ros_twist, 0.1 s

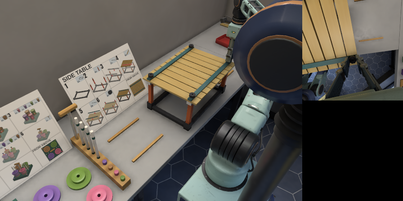R 324 -568 236, 0 0 -100, 12 -99 0, 25. Base. Camera -75 485 880, 49 -55 -67, -75 -67 0

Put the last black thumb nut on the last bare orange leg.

twist: {linear: {x: 0.007, y: 0.005, z: -0.001}, angular: {x: -0.01, y: 0.05, z: -1.96}}
gripper: {position: 0.000}
cmd_vel: {linear: {x: 0.000, y: 0.000}, angular: {z: 0.00}}
